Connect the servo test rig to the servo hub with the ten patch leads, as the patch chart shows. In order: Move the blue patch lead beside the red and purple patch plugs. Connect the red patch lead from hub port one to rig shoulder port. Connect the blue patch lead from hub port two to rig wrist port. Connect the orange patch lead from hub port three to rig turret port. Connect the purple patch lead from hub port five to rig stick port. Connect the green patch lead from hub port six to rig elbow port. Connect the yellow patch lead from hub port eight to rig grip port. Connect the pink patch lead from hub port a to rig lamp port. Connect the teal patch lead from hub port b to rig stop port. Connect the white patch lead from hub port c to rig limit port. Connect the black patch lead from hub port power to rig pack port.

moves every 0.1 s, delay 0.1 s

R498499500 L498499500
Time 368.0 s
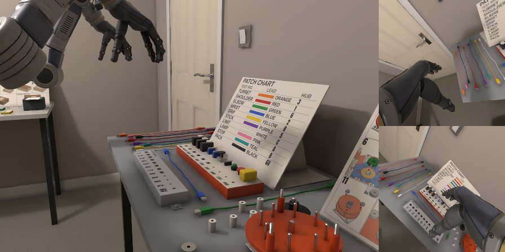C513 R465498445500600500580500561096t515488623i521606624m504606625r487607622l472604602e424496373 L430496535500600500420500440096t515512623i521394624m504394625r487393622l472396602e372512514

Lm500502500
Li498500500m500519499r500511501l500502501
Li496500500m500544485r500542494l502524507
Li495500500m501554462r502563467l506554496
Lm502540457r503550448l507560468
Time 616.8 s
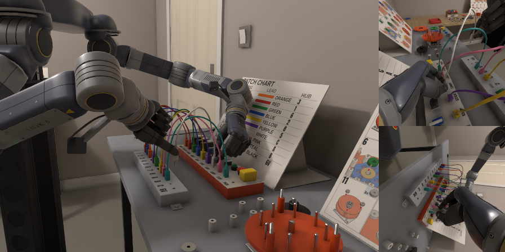C513 R491545394570567526465500594000t515536623i516556625m506545563r490543556l478542551e399538361 L520564436446582479465500594000t517463624i517443625m506455563r489457556l478458551e493513533

L497514502
R500500501 L497513502
L498510502
hold
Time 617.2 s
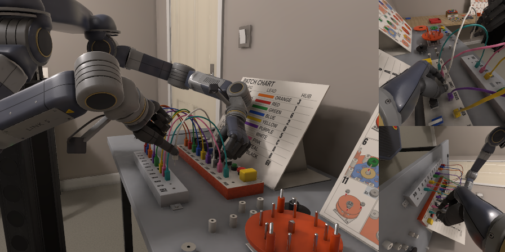C513 R491545395570567526465500594000t515536623i516556625m506545563r490543556l478542551e399538361 L519566436446582479465501594000t518463624i517444625m507455563r489457556l478458551e493514532

Rt500512496i502487495
Lt501479492i503520492
R500500502 L498508502t500493498i501507498
R499501504 L498506501t500501500i501499500
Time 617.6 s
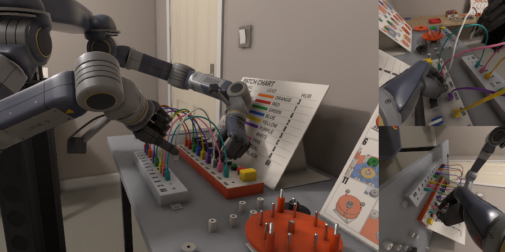C513 R491545395570567526465500594000t515536623i516556625m506545563r490543556l478542551e399539361 L519566436446582479465501594000t518463624i516443625m507455563r489457556l478458551e493514532

R498503507501500499500e496502503 L498503500t500502500i501498500
R497504509 L498497499t499503500i500497500
R495505511500500499500 L499494499t499503500i499496500
R495505512500500499500 L500495500i500498500
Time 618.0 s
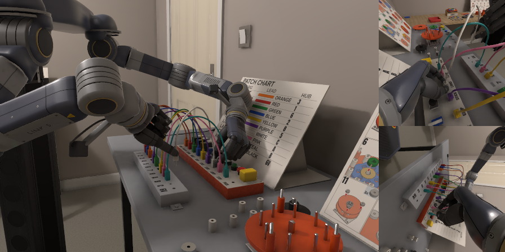C513 R490547398570566526465500594000t514536623i516556625m506545563r490543556l478542551e398540362 L519566436446582480465500594005t518467624i517440625m507455562r489457556l478458551e493514532

R495506512500500498500 L501494501t500502500i500499500e502494499
R496506511 L503491503t500501500
R496505511501500499500t502512496 L507484504m500500501r500500501l500500501
R496505511 L509478506t499501500i499499500m500501505r500501504l500500502
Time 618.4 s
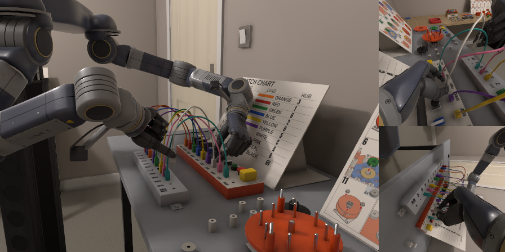C513 R489549402572565526465500594000t514536623i516556625m506545563r490543556l478542551e395543366 L521563436446582480465500594007t518469624i517439625m507455563r489457556l478458551e494512532

R496506511500500499500 L508472508t498501500i499498500m500502507l501502505
R496507511500500499500 L505471512m500501504r501502506l500501504e503484508
R497509509 L499476519i499499500m500502504l500501502
R498511506 L494482527m500501503r500502503l500500502
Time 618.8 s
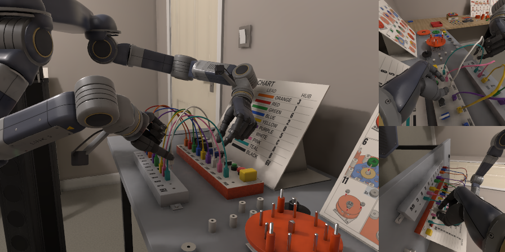C513 R488552407572563527465500594000t515535623i516556625m506545563r490543556l478542551e393547371 L524551440447582480465500594008t516470624i516437625m507457568r490459562l478460556e495506534

R498513503 L490488532m500501503r500500502
R498514502 L487493534m500500502r500500502l500500502e490498532
R499512501 L489496527m500499502e491497525
R500507500 L493497517t499500500
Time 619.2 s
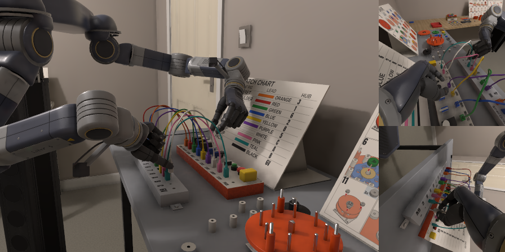C513 R487558408573563527465500594000t515535623i516556625m506545563r490543556l478542551e392550374 L520547454447582480465500594008t516470624i515436625m507458572r490460565l478460558e492504548

R499503500 L496499507l501501502
R499501500 L498500502m500499501
Ll501501501
hold
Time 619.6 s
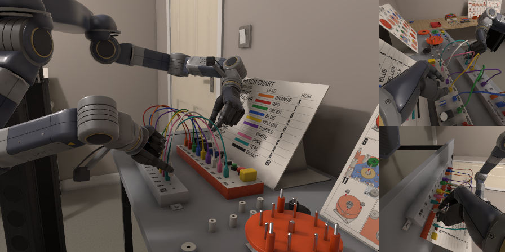C513 R487560408572563527465500594000t515535623i516556625m506545563r490543556l478542551e391550376 L519547457446582480465500594008t515470624i515436625m507457573r490460566l479461560e490504552

R499499501500500499500
Rt503512496
hold
hold
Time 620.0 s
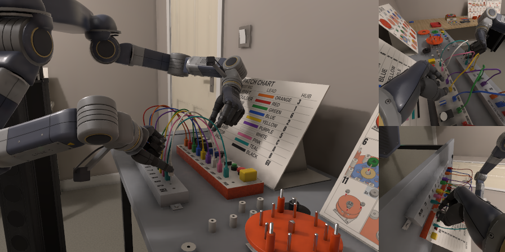C513 R487560408573563527465500594000t515535623i516556625m506545563r490543556l478542551e391550376 L519546457446582480465500594008t515470624i515436625m507457574r490460566l479461560e490504552

R499500500
hold
R499500500502500501500
R499502499507500503500e502499498
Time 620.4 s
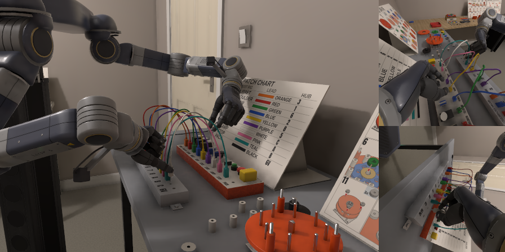C513 R487560408573563527465500594000t515535623i516556625m506545563r490543556l478542551e391550376 L519547457446582480465500594008t515470624i515436625m507457574r490460566l479461560e490504552

R499504499509500503500
R499504499506500502500
R499504500
R499505501
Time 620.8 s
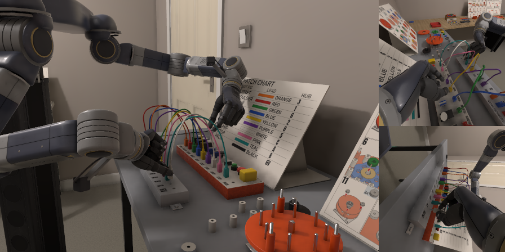C513 R487561407570563533465489593000t515535623i516556625m506545563r490543556l478542551e391551376 L519547457446582480465500594008t515470624i515436625m507457574r490460566l479461560e490504552

R499505500
hold
R500502500
hold
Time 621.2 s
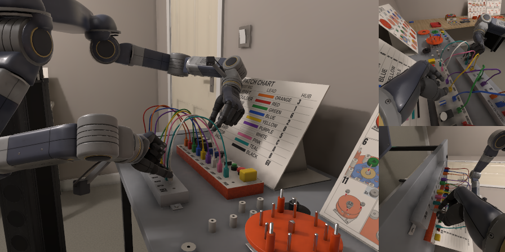C513 R487563407571562534465489593000t515536623i516556625m506545563r490543556l478542551e391551377 L518546457446582480465500594008t515470624i515436625m507457574r490460566l479461560e490504552

hold
R500502500
R501504499t504518494i504481492
R501506498t504521492i504478490
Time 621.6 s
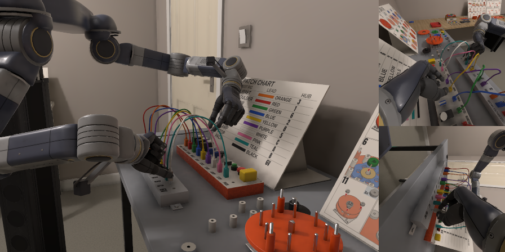C513 R487563407571562534465489593000t514536623i516556625m506545563r490543556l478542551e391551377 L518546457446582480465500594008t515470624i515436625m507457574r490460566l479461560e490504552

R501507498t504521492i501477489
R501506498i497477489
Rt503515494i501483492
Rt504517493i503482491
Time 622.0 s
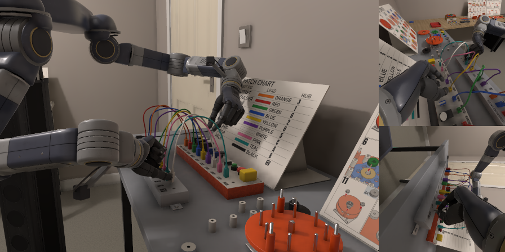C513 R487565407570563534465489593000t513540622i517551624m506545563r490543556l478542551e391551378 L518546457446582480465500594008t515470624i515436625m507457574r490460566l479461560e490504552

hold
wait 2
R500503500
R498504500
R499505500
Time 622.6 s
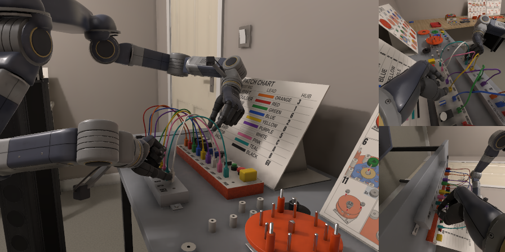C513 R487565407570562534465489593000t513540622i518551624m506545563r490543556l478542551e391552378 L518546457446582480465500594008t515470624i515436625m507457574r490460566l479461560e490504552

R500507499
R501509499
R502508499
R502504499t505511496i501488494
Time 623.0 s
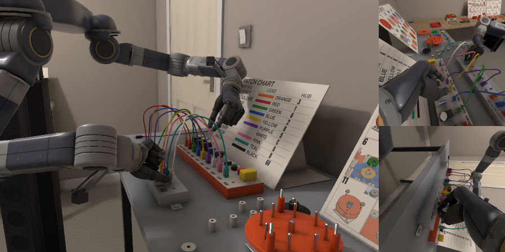C513 R486567407570562534465489593000t511542622i518549623m506545563r490543556l478542551e390552379 L518546457446582480465500594008t515470624i515436625m507457574r490460566l479461560e490504552

R502503499t505505498i501493497m500500501r500500501l500500501
Rt504494503i499503503m500499511r500497510l501497509
hold
Rt503493502i498511502m500500506r500499504l500499504
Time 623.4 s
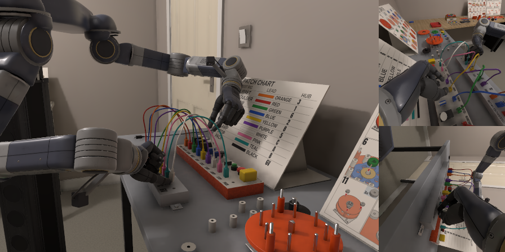C513 R486568406570562534465489593000t511539623i517548624m506544566r490541559l478541553e390552379 L518546457446582480465500594008t515470624i515436625m507457574r490460566l479461560e490504552

R501501501t503495500i498520501m500500503r500500502l500500502
R499500501t502495500i497521500
R496498501i498519500r500500502
R493495500t503495501i500502500
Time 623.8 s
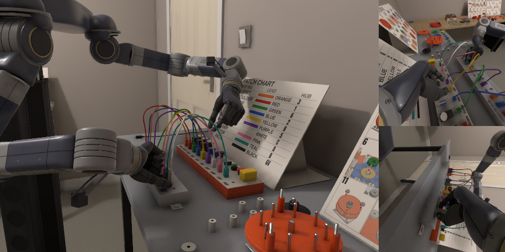C513 R486568406571562534465489593005t513534624i515564625m507543574r490540565l478539559e390552380 L519547457446582480465500594008t515470624i515436625m507457574r490460566l479461560e490504552

R492490500499500501500i500497501
R492485499497500502500t501500500i500494501e498492488
R496482501493499505500t499501500
R500481504490499508500
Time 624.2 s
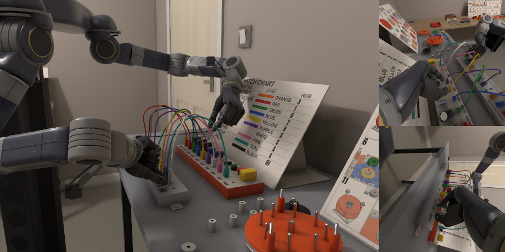C513 R483564406569564532465491593010t516529624i515565625m507543575r490540566l478539560e388551378 L519546457446582480465500594008t515470624i515436625m507457574r490460566l479461560e490504552

R502483505491500508500i500499500
R502487504493500506500i500499500
R500492502496500503500
R499497501
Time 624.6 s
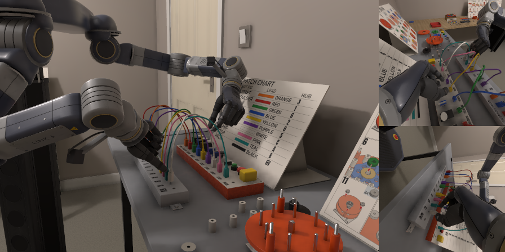C513 R484557407561576523465499594008t515530625i515563626m507543575r490540566l478539560e394544367 L519547457446582480465500594008t515470624i515436625m507457574r490460566l479461560e490504552

R499499500500500500500
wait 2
R499500501
hold
R499500501
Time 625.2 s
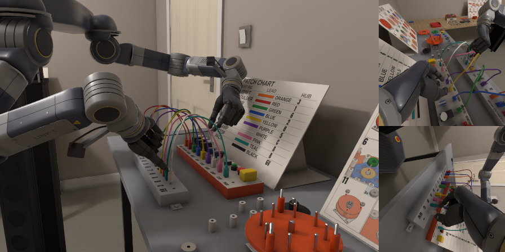C513 R484557407560577522465500594008t515530625i515563626m507543575r490540566l478539560e395543366 L519547457446582480465500594008t515470624i515436625m507457574r490460566l479461560e490504552

R499501500
hold
hold
hold
R502500502499500501500
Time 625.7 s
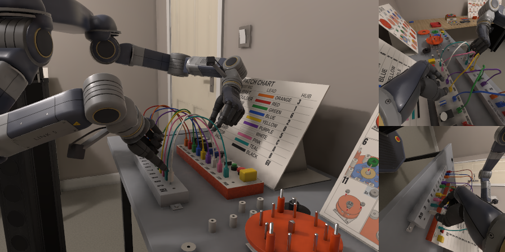C513 R484557407560576523465500594008t515530625i515563626m507543575r490540566l478539560e395544366 L519547457446582480465500594008t515470624i515436625m507457574r490460566l479461560e490504552

R505502503
R509503504499500502500
R511504505t500505500i500495500
R509504504500500501500i501494500
